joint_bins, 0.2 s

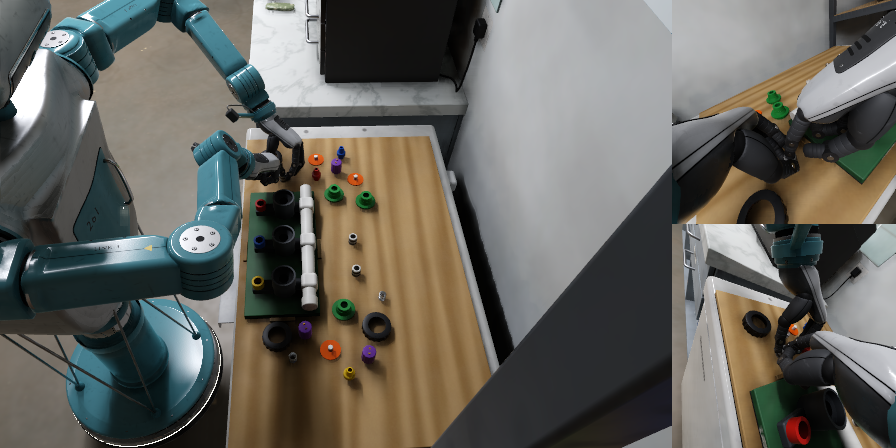R joints 92 -4 -101 93 -133 64 -109, 433 158 40, 0 0 -100, 78 62 0, 0, tips 32 78 94, 28 109 122, 5 40 64. L joints 100 67 -117 116 67 -24 54, 475 211 36, -10 -41 -91, -97 25 0, 10, tips 16 -33 124, 22 -59 126, 4 -58 125. Torso joints 279. Base. Camera 526 -589 900, 6 60 -80, 100 -6 3

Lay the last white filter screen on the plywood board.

125 130 135 130 128 135 123 0 128 128 128 128 127 128 128 128 128 128 128 128 128 128 128 128 0 128 126 127 128 129 127 128 128 128 128 128 128 128
